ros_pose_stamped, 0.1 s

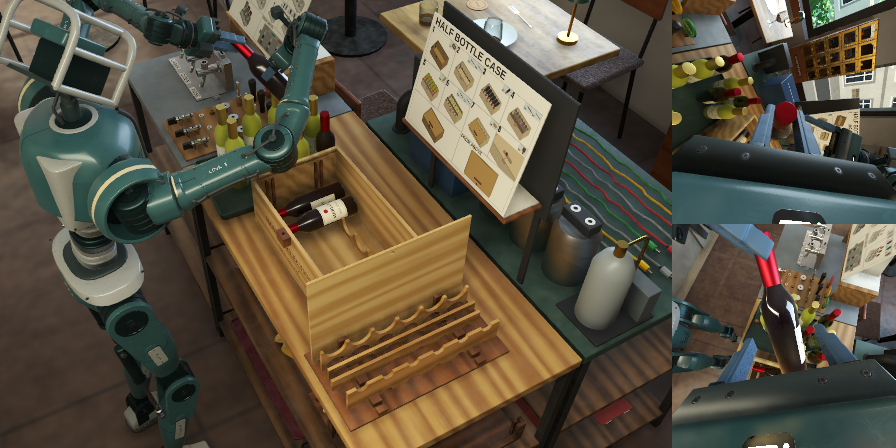R 540 -10 460, -6 64 -77, 93 32 19, 82. L 491 101 481, 88 -15 -45, 30 -56 78, 26. Base. Camera -251 -1348 1483, 41 57 -72, 81 -59 0
right_pose: {position: {x: 0.5396, y: -0.0098, z: 0.4604}, orientation: {x: -0.519, y: -0.783, z: -0.266, w: 0.216}}
right_gripper: {position: 0.0816}
left_pose: {position: {x: 0.4906, y: 0.1009, z: 0.4809}, orientation: {x: 0.769, y: 0.362, z: 0.432, w: 0.302}}
left_gripper: {position: 0.0262}
base: {forward: 0.0000, left: 0.0000, turn_left: 0.000}

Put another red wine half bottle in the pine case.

right_pose: {position: {x: 0.5374, y: -0.0051, z: 0.4554}, orientation: {x: -0.519, y: -0.783, z: -0.266, w: 0.216}}
left_pose: {position: {x: 0.4897, y: 0.1007, z: 0.4832}, orientation: {x: 0.763, y: 0.363, z: 0.434, w: 0.312}}
left_gripper: {position: 0.0164}
base: {forward: 0.0000, left: -0.0001, turn_left: 0.000}
